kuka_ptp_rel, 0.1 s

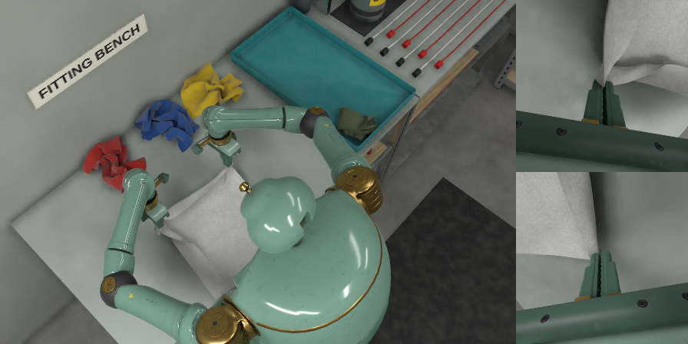R joints 78 32 -68 85 120 -125 3, 552 -160 822, -16 0 -99, 99 0 -16, 2. L joints 83 22 -75 81 121 -125 11, 550 136 823, -16 0 -99, -99 0 16, 2. Torso joints 235. Base. Camera -127 427 2330, 34 -36 -87, -73 -69 1

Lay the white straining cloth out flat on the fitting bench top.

R: PTP_REL {A1 -0.14, A2 -1.39, A3 0.35, A4 -3.22, A5 -0.98, A6 0.15, A7 -2.13}
R: GRIP(0.0)
L: PTP_REL {A1 -0.31, A2 -1.41, A3 0.55, A4 -3.42, A5 -1.04, A6 0.22, A7 -2.29}
L: GRIP(0.0)
